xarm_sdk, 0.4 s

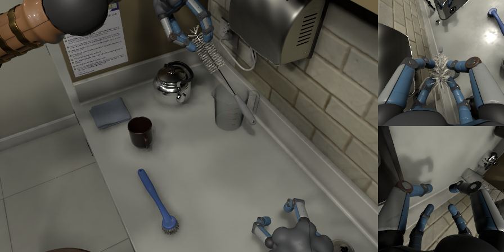R 720 -343 145, 40 66 -64, 47 45 76, 64, tips 0 -42 179, 41 0 179, 0 42 179, -42 0 179. L 767 161 360, 28 -67 -69, -95 -31 -7, 47, tips 0 33 178, 34 0 179, 0 -34 179, -33 0 179. Camera 353 -551 885, 32 60 -73, 88 -47 -1
right.set_servo_cartesian([719.9, -343.1, 144.6, 130.0, -7.4, 142.7])
right.set_gripper_position(279)
right.move_thumb(0.0, -42.1, 178.7)
right.move_index(41.3, -0.3, 178.8)
right.move_middle(-0.3, 41.7, 178.7)
right.move_ring(-41.9, 0.0, 178.9)
left.set_servo_cartesian([766.5, 160.7, 359.5, -174.0, -46.5, -76.0])
left.set_gripper_position(205)
left.move_thumb(0.0, 32.7, 178.1)
left.move_index(33.8, 0.4, 178.5)
left.move_middle(-0.3, -34.1, 178.7)
left.move_ring(-32.9, -0.1, 178.5)

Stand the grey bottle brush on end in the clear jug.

right.set_servo_cartesian([718.1, -344.5, 144.2, 130.1, -7.5, 142.7])
right.set_gripper_position(278)
right.move_thumb(0.0, -42.0, 178.7)
right.move_index(41.0, 0.0, 178.1)
right.move_middle(-0.3, 42.3, 178.3)
right.move_ring(-41.6, 0.1, 178.8)
left.set_servo_cartesian([783.6, 237.6, 398.7, -173.2, -42.9, -74.1])
left.set_gripper_position(140)
left.move_thumb(0.0, 9.1, 165.4)
left.move_index(-0.2, -2.5, 159.5)
left.move_middle(1.1, 0.9, 158.7)
left.move_ring(1.1, 1.2, 158.6)
